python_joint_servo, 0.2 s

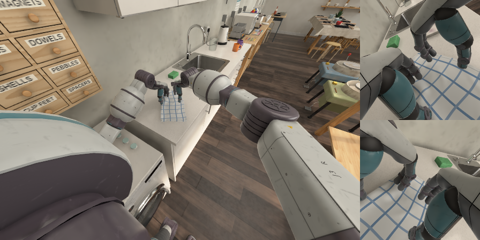R joints 86 -16 -93 48 -110 44 -159, 712 454 976, -4 7 -100, 64 77 3, 69, tips 21 13 154, 30 103 154, 6 103 154. L joints 19 38 11 104 34 -79 14, 642 530 971, 4 -6 -100, -97 -24 -3, 70, tips 21 -13 153, 30 -103 155, 6 -103 154. Torso joints 557. Head 33 49. Camera 109 42 1535, 55 36 -75, 54 -84 0
right.servo_j([1.495, -0.279, -1.618, 0.846, -1.914, 0.770, -2.774])
right.gripper.move(0.069)
right.move_thumb(0.021, 0.013, 0.154)
right.move_index(0.030, 0.103, 0.154)
right.move_middle(0.006, 0.103, 0.154)
left.servo_j([0.332, 0.671, 0.195, 1.812, 0.599, -1.375, 0.252])
left.gripper.move(0.070)
left.move_thumb(0.021, -0.013, 0.153)
left.move_index(0.030, -0.103, 0.155)
left.move_middle(0.006, -0.103, 0.154)
torso.move(0.557)
head.move(0.576, 0.849)

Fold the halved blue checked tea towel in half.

right.servo_j([1.487, -0.278, -1.628, 0.847, -1.932, 0.754, -2.754])
right.move_thumb(0.021, 0.013, 0.153)
right.move_index(0.030, 0.102, 0.154)
right.move_middle(0.006, 0.102, 0.154)
left.servo_j([0.331, 0.668, 0.189, 1.797, 0.601, -1.358, 0.239])
